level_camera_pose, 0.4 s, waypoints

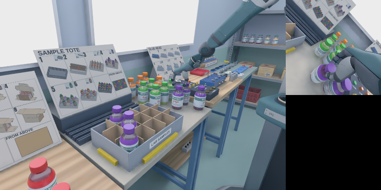R 206 309 909, 0 100 0, -80 0 60, 28, tips 15 24 124, 21 68 125, 4 67 125. Base. Camera 412, 1 37 93, 100 -3 0
R552577477500600500420500560028t500500500i500500500m500500500 B500500500

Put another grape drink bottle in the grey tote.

R552576477500600500420500560013t502520494i499486496m500492497
